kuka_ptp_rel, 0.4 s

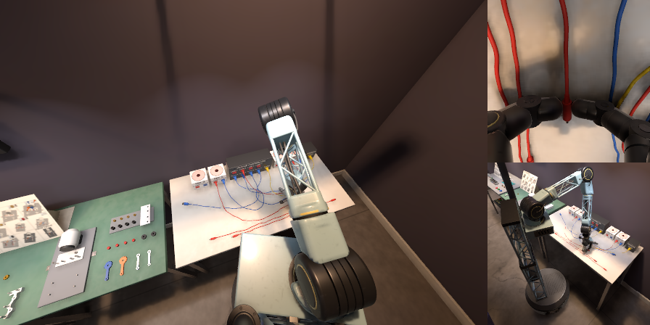R joints -19 72 -22 123 -34 -21 19, 524 -76 903, 11 -15 -98, 90 44 3, 9, tips 0 -19 157, 30 123 159, 0 13 159, -30 125 156. Torso joints 849. Base. Head 6 53. Camera 14 211 1993, 60 6 -80, 10 -100 0

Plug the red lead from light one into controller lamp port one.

PTP_REL {A1 0.06, A2 0.12, A3 0.08, A4 -0.23, A5 -0.01, A6 0.13, A7 0.03}
GRIP(0.0)
SET_thumb({thumb_x 0.0, thumb_y 9.7, thumb_z -4.8})
SET_index({index_x 0.0, index_y -4.4, index_z 3.3})
SET_middle({middle_x 0.0, middle_y -14.7, middle_z -8.9})
SET_ring({ring_x 0.0, ring_y -6.0, ring_z 5.0})
